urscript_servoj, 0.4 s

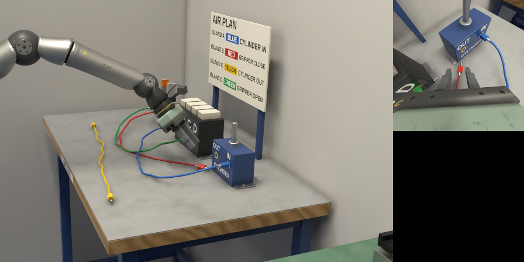R joints -2 55 -14 61 -24 31 53, 827 -156 83, 53 -42 -73, -62 -78 0, 34. Torso joints 482. Camera 215 -1572 626, 38 87 -31, 92 -39 3
servoj([-0.0322, 0.9545, -0.2503, 1.0682, -0.4104, 0.5417, 0.9165])
rq_move(177)
set_torso([0.482])

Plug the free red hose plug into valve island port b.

servoj([-0.0276, 0.9589, -0.2538, 1.0681, -0.4099, 0.5324, 0.9186])
